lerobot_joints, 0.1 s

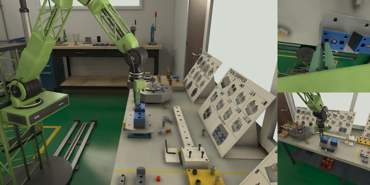R joints -2 31 110 0 39 -42, 784 22 107, 1 0 -100, 69 -73 0, 8. Torso joints 580. Camera 1154 -875 535, -35 87 -35, 93 37 0
{"j1.pos": -1.7, "j2.pos": 31.2, "j3.pos": 109.7, "j4.pos": 0.0, "j5.pos": 38.8, "j6.pos": -41.7, "grip.pos": 8, "t1.pos": 579.9}

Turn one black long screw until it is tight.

{"j1.pos": -1.7, "j2.pos": 31.1, "j3.pos": 109.8, "j4.pos": -0.2, "j5.pos": 38.8, "j6.pos": -22.1, "grip.pos": 0, "t1.pos": 579.9}
